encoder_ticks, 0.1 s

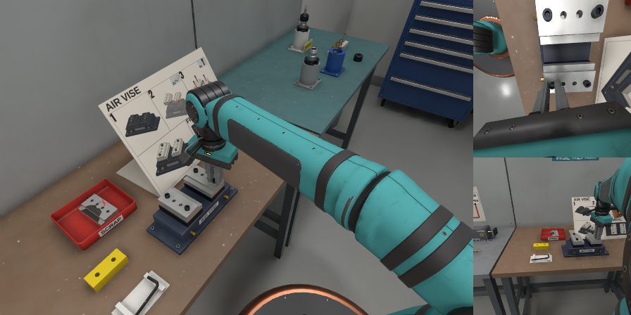R joints 33 -20 117 0 82 62, 393 -212 966, 1 0 -100, 100 -9 1, 11. Camera 165 256 1525, 25 -69 -68, -94 -34 0
2419,1824,3379,2051,2986,2757,11

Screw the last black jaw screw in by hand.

2416,1825,3378,2046,2989,3159,0
